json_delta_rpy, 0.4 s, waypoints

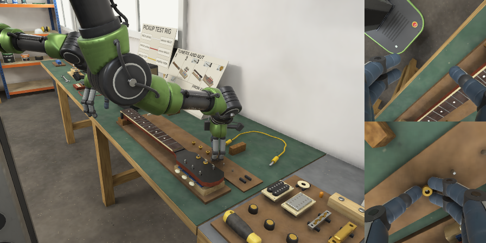R 528 -116 22, 0 0 -100, -45 -89 0, 8, tips 0 -13 145, 12 12 146, -12 12 146. L 223 187 150, 1 0 -100, 79 62 0, 65, tips 0 42 145, 12 -41 147, -12 -41 147. Base. Camera 13 -708 505, 49 77 -42, 85 -53 2

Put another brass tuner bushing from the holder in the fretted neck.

{"right": {"position": {"x": -6.0, "y": -8.1, "z": 51.5}, "grip": 0.05, "thumb": {"thumb_x": 0.0, "thumb_y": 1.1, "thumb_z": -0.4}, "index": {"index_x": 0.0, "index_y": -0.8, "index_z": -0.4}, "middle": {"middle_x": 0.0, "middle_y": 0.2, "middle_z": -0.2}}, "left": {"position": {"x": 0.0, "y": 0.1, "z": 0.0}, "grip": 0.53, "thumb": {"thumb_x": 0.0, "thumb_y": 0.3, "thumb_z": 0.0}, "index": {"index_x": 0.0, "index_y": -0.8, "index_z": 0.0}, "middle": {"middle_x": 0.0, "middle_y": -0.4, "middle_z": 0.0}}}
